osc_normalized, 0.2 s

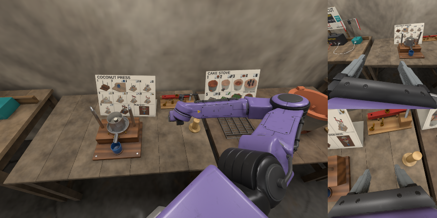R 434 -392 190, 42 -27 -87, -53 -85 0, 68. L 346 428 397, 85 -43 -32, -51 -81 -29, 94. Base. Head -38 47. Camera 113 -49 776, 53 -42 -74, -62 -79 0

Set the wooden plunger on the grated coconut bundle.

[-0.155, -0.254, -0.047, -0.014, -0.016, -0.086, -0.44, 0.000, 0.000, 0.000, 0.000, 0.000, 0.000, -1.00, 0.000, 0.000, 0.000, 0.000, 0.000]
